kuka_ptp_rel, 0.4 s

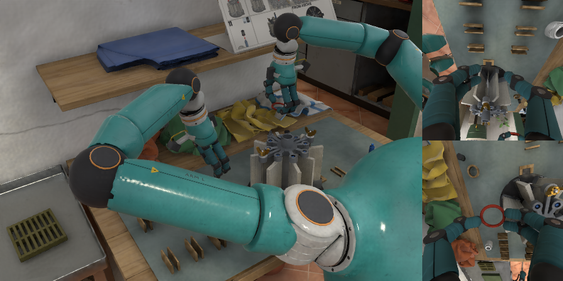R joints 126 53 -65 94 100 -102 -103, 519 -74 228, 12 0 -99, -99 10 -12, 35, tips 0 -27 129, 12 26 131, -12 24 131. L joints 138 90 -92 119 -58 79 55, 424 199 197, 0 -25 -97, 100 -1 0, 40, tips 0 29 146, 12 -28 146, -12 -28 146. Torso joints 379. Base. Camera -257 574 753, 74 -41 -53, -51 -86 -6

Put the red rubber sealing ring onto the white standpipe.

R: PTP_REL {A1 5.27, A2 -1.85, A3 -2.04, A4 4.51, A5 8.75, A6 0.42, A7 6.25}
R: GRIP(30.7)
L: PTP_REL {A1 0.14, A2 0.07, A3 0.07, A4 0.02, A5 0.06, A6 0.11, A7 0.03}
